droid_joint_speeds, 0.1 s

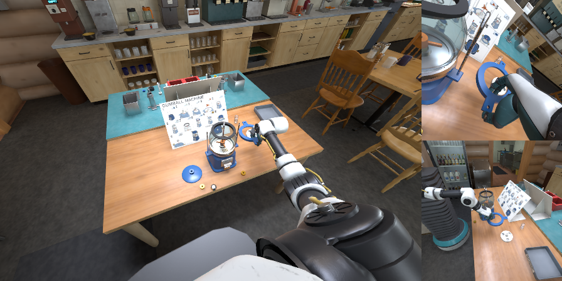R joints 20 35 67 34 -55 -2, 506 -525 150, -4 0 -100, 98 -19 -4, 44, tips 15 18 124, 23 77 125, 6 77 125, -10 43 56, -22 41 51. Torso joints 447. Base. Head -25 48. Camera 63 -39 828, 61 -28 -75, -42 -91 0

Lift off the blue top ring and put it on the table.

[0.00, -0.01, -0.02, 0.00, 0.04, -0.01, 0.70, 0.000, 0.000, 0.000, 0.000, 0.000, 0.000, 0.000, 0.000, 0.000, 0.000, 0.000, 0.000, 0.000, 0.000, 0.000, -0.089, 0.000, 0.000, 0.00, 0.00, 0.00]
